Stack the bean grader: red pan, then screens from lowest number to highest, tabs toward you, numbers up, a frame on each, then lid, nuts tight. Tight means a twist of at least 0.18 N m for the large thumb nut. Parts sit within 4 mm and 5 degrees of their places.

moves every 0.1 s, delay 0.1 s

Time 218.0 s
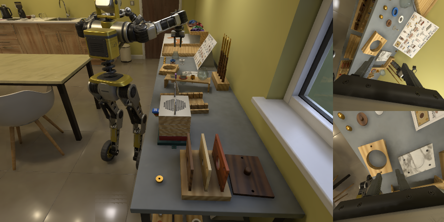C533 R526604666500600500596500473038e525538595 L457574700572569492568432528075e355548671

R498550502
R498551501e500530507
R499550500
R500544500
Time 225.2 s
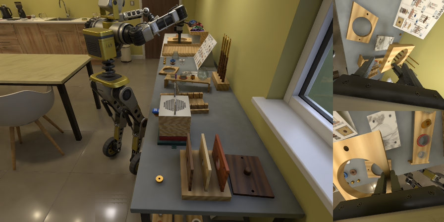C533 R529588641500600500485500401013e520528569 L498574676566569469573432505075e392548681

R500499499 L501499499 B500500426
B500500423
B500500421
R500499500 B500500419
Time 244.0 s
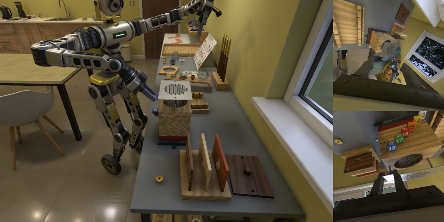C533 R485598429570571496506499600026e375552439 L545541517475569432511432428075e517535604

R500503500
R500504500
R500504500500499499500
R500504500
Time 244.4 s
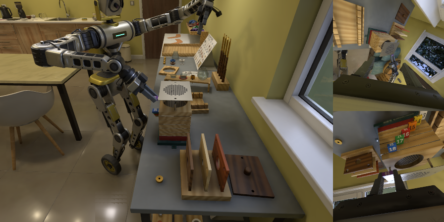C533 R485599429570571496506500600026e375552439 L545541517475569432511432428075e517535604

R500504500
R500504500e502498500
R500503500
hold
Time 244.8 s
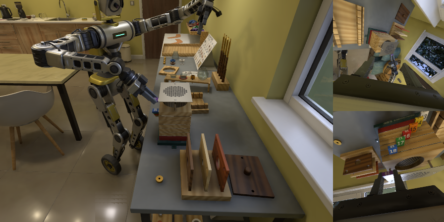C533 R485601429570571497505500600026e375552439 L545541517475569432511432428075e517535604

hold
R500500500
hold
R500502500
R500512501
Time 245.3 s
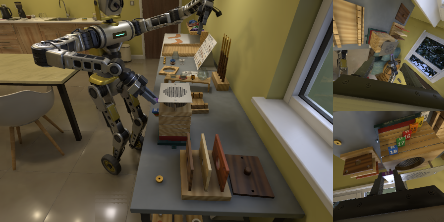C533 R485601429571571496505500600026e375552439 L545541517475569432511432428075e517535604

R500523501
R499525500
R499521500
R500514500
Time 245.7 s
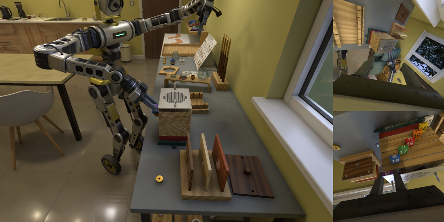C533 R485610429571571496505500600026e376554439 L545541517475569432511432428075e517535604

R500510501500500500515
R500505501500500500509
hold
hold
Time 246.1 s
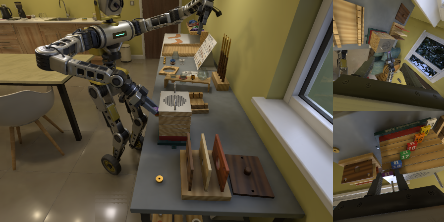C533 R485614429571571496505500600035e377556439 L545541517475569432511432428075e517535604

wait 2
R490491500 L485510494500504499500
R482481500500500500503 L470520487501509499500
R484469500 L460525483501512500500
R491463500 L456527482501514500500
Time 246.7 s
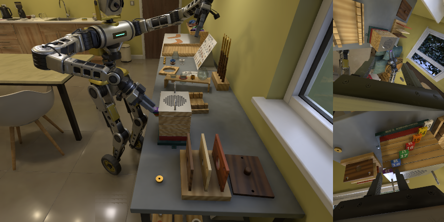C533 R481610429571571496505500600038e373555439 L539546514471569434506432427075e518538605

R497463500 L456529482500515500500
R500468500 L457529482500514500500
R500481500 L457528481500514500500
L457528482500514500500
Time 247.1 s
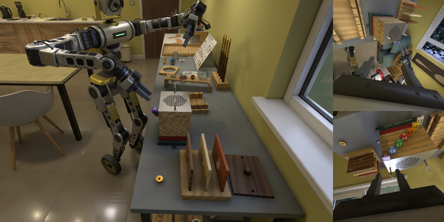C533 R479595429571571496505500600038e369552440 L520558506458570442490433427075e519544602

L457528482500514501500
L460526483499513501500
L468521487499511501500
L478515491499507501500
